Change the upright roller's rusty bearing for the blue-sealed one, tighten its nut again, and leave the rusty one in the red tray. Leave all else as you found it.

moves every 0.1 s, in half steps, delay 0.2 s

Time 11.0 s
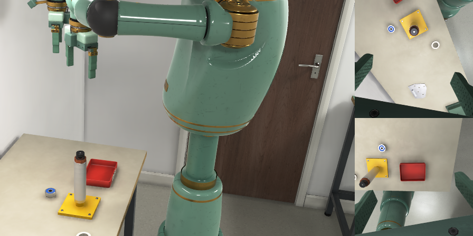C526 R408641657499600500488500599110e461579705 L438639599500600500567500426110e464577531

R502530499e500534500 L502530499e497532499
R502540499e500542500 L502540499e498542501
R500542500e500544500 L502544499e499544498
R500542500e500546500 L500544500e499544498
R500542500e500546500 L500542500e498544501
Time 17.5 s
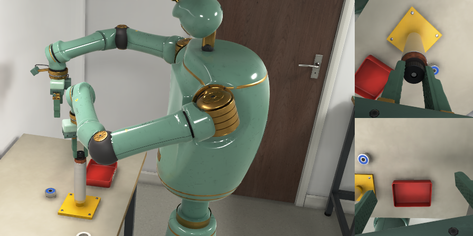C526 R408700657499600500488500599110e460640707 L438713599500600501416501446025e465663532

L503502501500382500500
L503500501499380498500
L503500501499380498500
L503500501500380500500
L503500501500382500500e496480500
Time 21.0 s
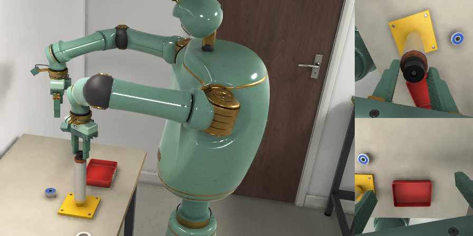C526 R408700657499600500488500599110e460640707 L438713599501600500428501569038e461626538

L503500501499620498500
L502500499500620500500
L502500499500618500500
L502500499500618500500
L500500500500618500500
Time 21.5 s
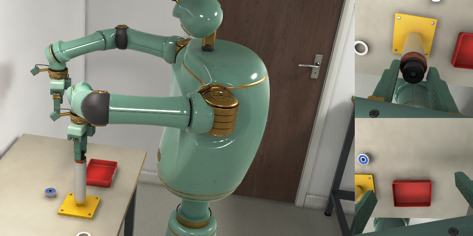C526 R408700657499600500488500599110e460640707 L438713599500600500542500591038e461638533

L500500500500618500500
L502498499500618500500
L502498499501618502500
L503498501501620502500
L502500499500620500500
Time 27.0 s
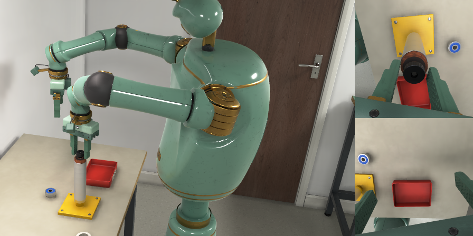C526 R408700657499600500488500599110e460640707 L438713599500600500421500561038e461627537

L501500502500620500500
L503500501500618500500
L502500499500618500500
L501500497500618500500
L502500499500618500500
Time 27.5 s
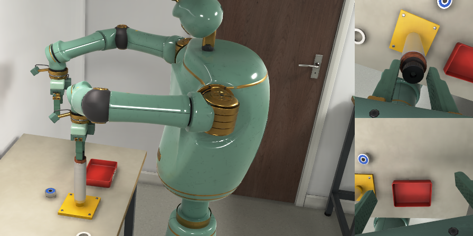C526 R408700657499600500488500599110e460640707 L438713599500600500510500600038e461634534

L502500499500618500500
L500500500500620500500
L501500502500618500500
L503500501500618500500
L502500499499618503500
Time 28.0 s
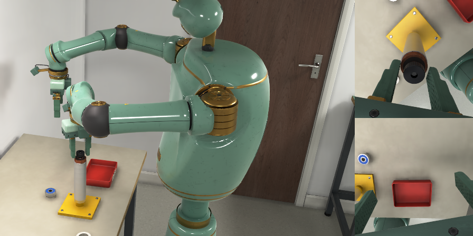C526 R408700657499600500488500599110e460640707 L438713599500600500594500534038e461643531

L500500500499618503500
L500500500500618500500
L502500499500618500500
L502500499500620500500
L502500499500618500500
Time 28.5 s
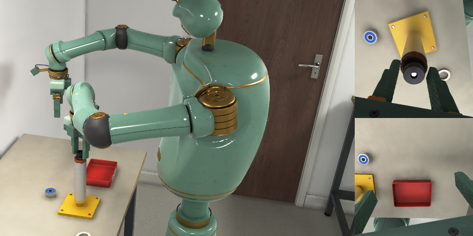C526 R408700657499600500488500599110e460640707 L438713599500600500571500430038e462651531

L501500502500618500500
L501498502501618502500
L503498501501614502462
L502500499500576500500
hold
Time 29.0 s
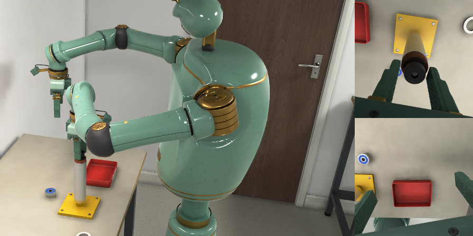C526 R408700657499600500488500599110e460640707 L438713599500600500459500409027e464659531

L503500501500504500500
L503500501500494500500
L503500501500454500500
L503500501500408500500e496486500
L503498501500386500500
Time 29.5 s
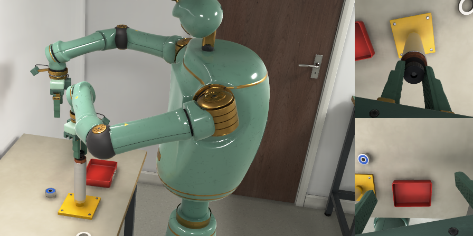C526 R408700656499600500488500599110e460640707 L438713599500600500453500412025e464660531

L503498501500380500500
L503498501500380500500
L503498501500380500500
L503500501500380500500
L503500501500380500500
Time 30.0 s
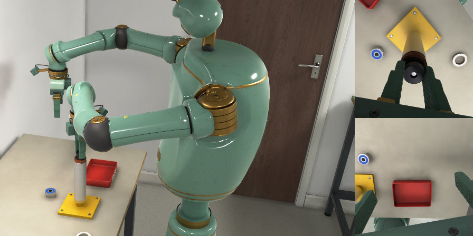C526 R408700656499600500488500599110e460640707 L438712599499600500564500423026e462652531

L503500501500382500500
L503500501500380500500
L503500501500382500500
L500500500500382500500
L500500500500382500500
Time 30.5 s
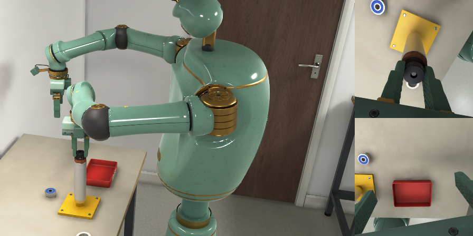C526 R408700656499600500488500599110e460640707 L438712599500600499599500514025e461645531

L502498499500380500500
L502500499500382500500
L502500499500380500500
L502500499500380500500
L503500501500380500500
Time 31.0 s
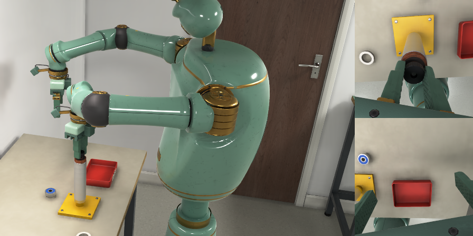C526 R408700657499600500488500599110e460640707 L438712599500600500520500598025e461635534

L503500501500382500500
L503500501500382500500
L503500501500382500500
L503500501500386500500
L502500499500424500500
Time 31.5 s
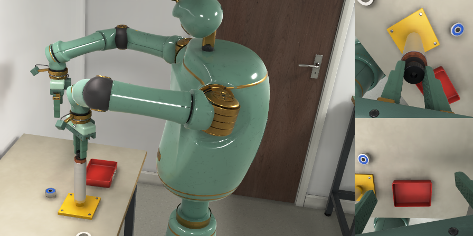C526 R408700656499600500488500599110e460640707 L438712599501600500427500569025e461627537

L502500499500472500500
hold
hold
L503500501500500500515
L503500501500500500512
hold
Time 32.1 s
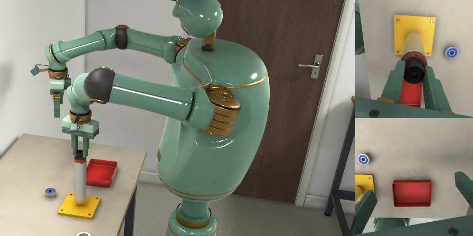C526 R408700657499600500488500599110e460640707 L438712599500600500405500530025e462623539

hold
L499498498500524500500
L499498498500570500500
L500500500500606500500
L500500500500618500500
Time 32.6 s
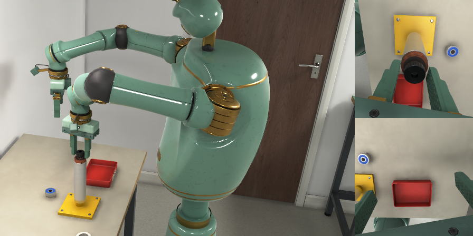C526 R408700657499600500488500599110e460640707 L438712599501600500410500543037e461625538

L500500500500620500500
L502498499500620500500
L502498499500618500500
L500500500501618502500
L500500500500618500500
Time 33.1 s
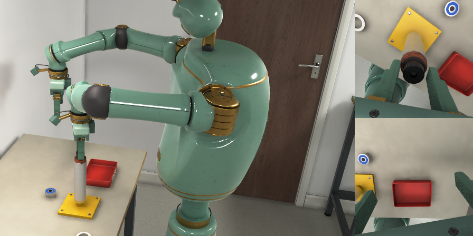C526 R408700657499600500488500599110e460640707 L438712599501600500498500600037e461635534

L502500499500618500500
L503500501500618500500
L503500501500618500500
L500498500500618500500
L502500499501620502500
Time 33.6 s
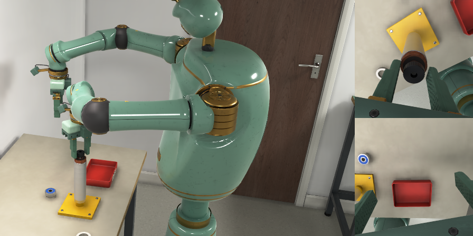C526 R408700657499600500488500599110e460640707 L438712599500600500584500554037e461642532

L503500501501618502500
L500500500500620500500
L500500500498620501500
L502500499500620500500
L502500499500618500500
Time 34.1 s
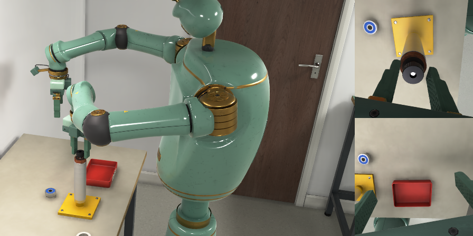C526 R408700657499600500488500599110e460640707 L438712599500600500585500448037e462650531

L499500498501618502500
L500500500501620502500e508534503
L501498502500618500500
L501498502500596500463
L500500500500550500500
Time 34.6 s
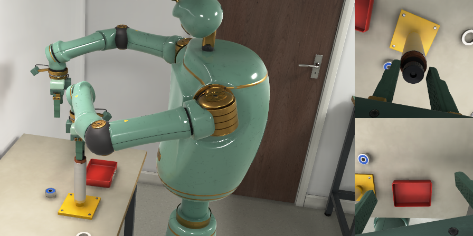C526 R408700657499600500488500599110e460640707 L438712599500600500490500401037e464658531

L502500499
hold
L502500499500476500500
L500502500500430500500
L501502502500394500500
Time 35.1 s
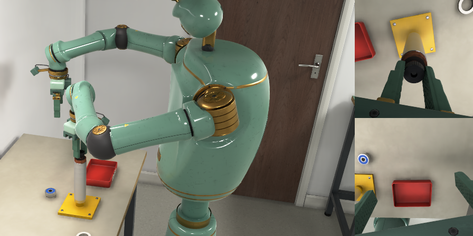C526 R408700657499600500488500599110e460640707 L438712599500600500450500414026e464660531

L501502502500382500500
L501502502500380500500
L503502501500380500500
L503502501500380500500e496480500
L503502501500380500500
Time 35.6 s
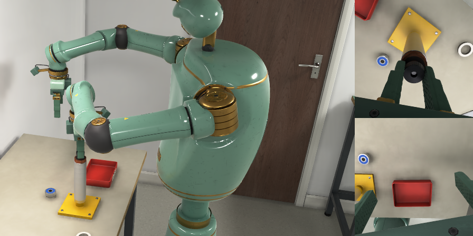C526 R408700656499600500488500599110e460640707 L438712599500600500545500411026e462652531

L503502501500382500500
L501502502500380500500
L500502500500380500500
L500502500500380500500
L502502499500382500500
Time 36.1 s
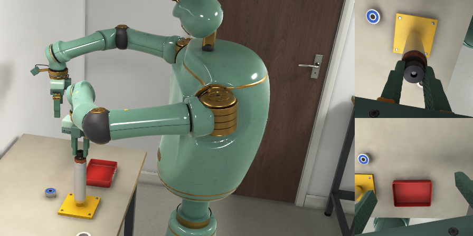C526 R408700656499600500488500599110e460640707 L438712599500600500600500503026e461645531

L502502499500380500500
L502502499500380500500
L500502500500382500500
L500502500500380500500
L502502499500382500500
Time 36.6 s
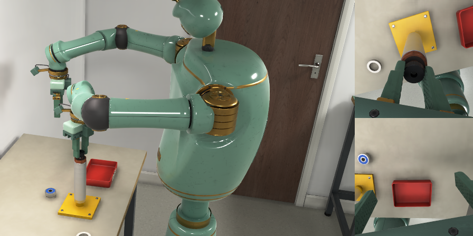C526 R408700657499600500488500599110e460640707 L438712599500600500551500586026e461638532

L502502499500382500500
L502502499500380500500
L503502501500382500500
L503502501500380500500
L503502501500404500500
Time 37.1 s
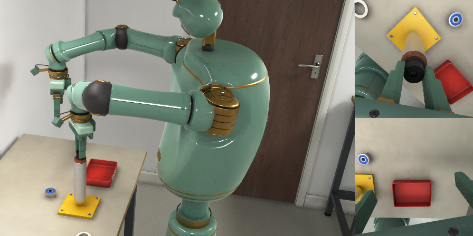C526 R408700657499600500488500599110e460640707 L438712599500600500435500576026e461627537

L503502501500450500500
hold
hold
L503502501500500500515
L503502501500500500512
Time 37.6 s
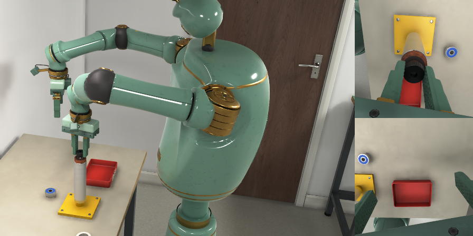C526 R408700657499600500488500599110e460640707 L438712599500600500405500530026e461623539

L502500499500506500500
L500500500500546500500
L500500500500592500500
L502498499500614500500
L502500499500620500500
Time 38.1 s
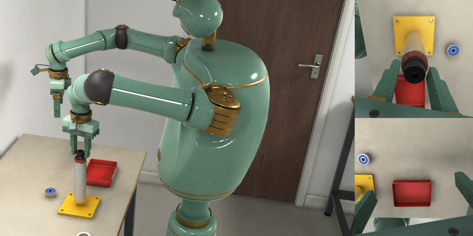C526 R408700657499600500488500599110e460640707 L438712599500600500414500551038e461626538

L500500500500618500500
L500500500500618500500
L500500500500620500500
L502500499500618500500
L500500500500618500500
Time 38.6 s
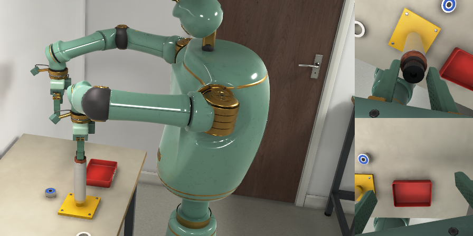C526 R408700657499600500488500599110e460640707 L438712599500600500498500600038e461634534

L500500500500618500500
L500500500500620500500
L502498499500618500500
L503498501500618500500
L501500502500618500500
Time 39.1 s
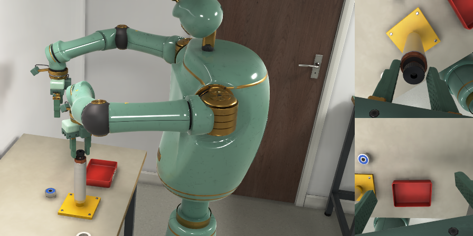C526 R408700657499600500488500599110e460640707 L438712599500600500589500545038e461643532

L500500500501618502500
L500500500501620502500
L502500499498618501500
L502500499498618501500
L500498500500618500500
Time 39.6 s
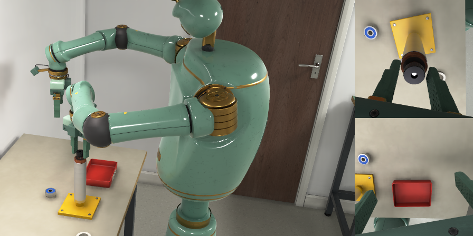C526 R408700657499600500488500599110e460640707 L438712599500600500571500430038e462652531

L502500499502618499500
L502500499500618500500
L500500500501614502462
L501498502501574502500e506524504
L503500501500528500500
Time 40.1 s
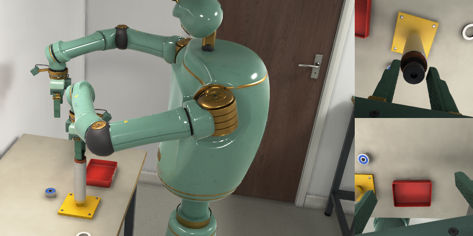C526 R408700657499600500488500599110e460640707 L438712599500600500479500402038e464658531

hold
L503500501500494500500
L503500501500454500500
L503500501500408500500
L503500501500384500500
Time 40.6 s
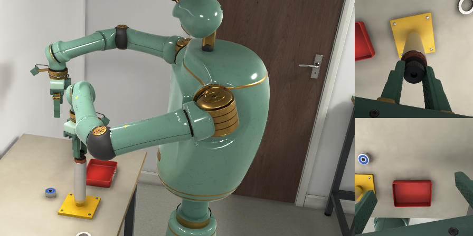C526 R408700656499600500488500599110e460640707 L438712599500600500453500412026e464660532

L503500501500380500500
L503500501500382500500
L503500501500382500500
L503500501500382500500
L503498501500382500500
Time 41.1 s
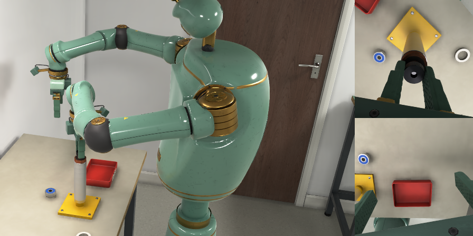C526 R408700656499600500488500599110e460640707 L438712599500600500556500417026e462652531

L503498501500382500500
L501498502500382500500e497478504
L501498502500380500500
L500498500500380500500
R501500502 L500498500500380500500
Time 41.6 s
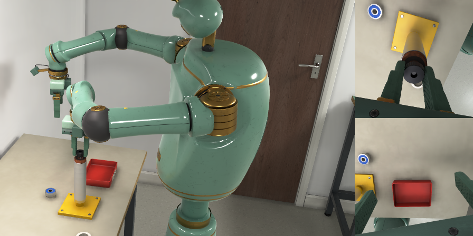C526 R408700656499600500488500599110e460640707 L438712599500600500600500502026e461646531

L500500500500382500500
L500500500500382500500
L501500502500382500500
L501500502500380500500
L501500502500380500500
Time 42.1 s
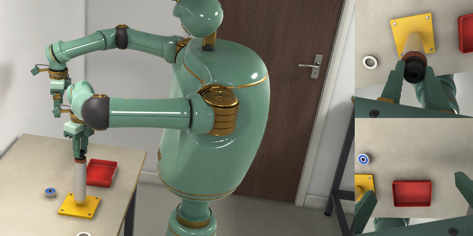C526 R408700657499600500488500599110e460640707 L438712599500600500530500595026e461636533

L503500501500380500500
L503498501500382500500
L503498501500380500500
L503496501500388500500
L501492502500428500500
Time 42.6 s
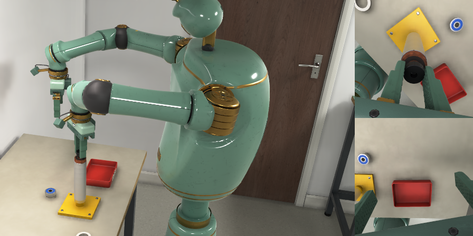C526 R408700657499600500488500599110e460640707 L438712599500600500435500576026e461628536

L500488500500474500500
hold
hold
L500498500500500500500
hold
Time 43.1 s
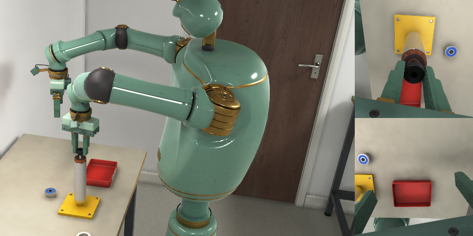C526 R408700657499600500488500599110e460640707 L438710599500600500405500530026e462622539

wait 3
L502498499
hold
L502498499
hold
hold
L502484499
L502468499
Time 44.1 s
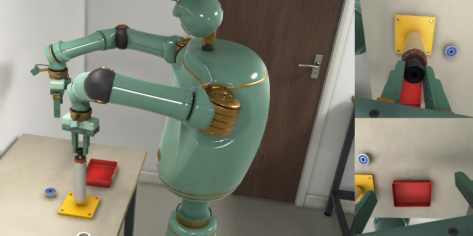C526 R408700657499600500488500599110e460640707 L438710599500600500405500530026e462622539

L503460501
L501462497
L496476473
R504500494500500500491 L490490445
R516502468 L483496415
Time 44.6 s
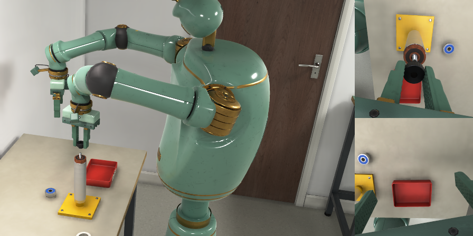C526 R408700657499600500488500599110e460640707 L438702598500600500405500530026e463617535

R533502438500500500491 L479496397
R545502413 L477498394
R553502396500500500490 L477498394
R557502390 L478498396
R558504387499500498482 L480496399
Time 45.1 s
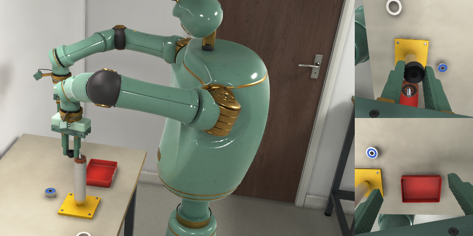C526 R414701645499600500488500599092e457640703 L433701576500600501405500530026e466617519

R560510384 L478496406
R561514385 L480496419
R556516399e477510422 L486498441
R548516418e484514432 L489498463
R535514442e491510451 L495498485
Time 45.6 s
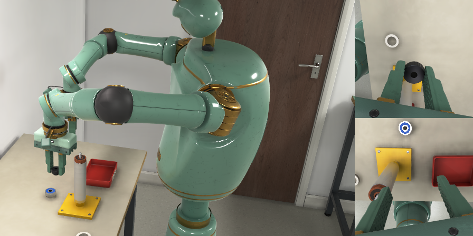C526 R430703614499600500488499599064e449639683 L427701550501600501405500530026e474619501

R522510463e496508467
R512506483
R505502496 L503498501
hold
L500498500
